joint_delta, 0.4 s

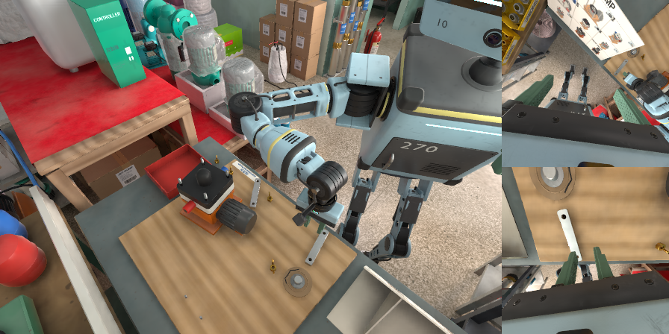R joints 105 70 -88 130 85 -88 77, 371 -306 94, -1 0 -100, -30 -95 0, 30. L joints 150 0 -81 59 121 -115 69, 432 -20 479, 0 0 -100, 0 -100 0, 110. Torso joints 447. Base. Camera 782 -348 772, -64 -22 -74, -28 96 -3

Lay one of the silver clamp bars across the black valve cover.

R442444474487428543549500 B500500500
